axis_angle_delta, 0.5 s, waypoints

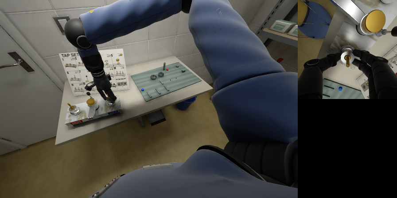R 590 95 109, 0 1 -100, 86 52 1, 30, tips 0 -29 176, 15 24 177, -15 24 178. Base. Camera 130 -25 590, 62 -18 -77, -28 -96 0

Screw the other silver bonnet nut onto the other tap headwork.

position: 0.2 -0.1 0.0; rotation: -0.01 -0.01 1.00 36.9; gripper: 3.9; thumb: 0.0 -0.6 0.0; index: 0.0 0.5 0.0; middle: 0.0 0.5 0.0
base: 0.0 0.0 0.0
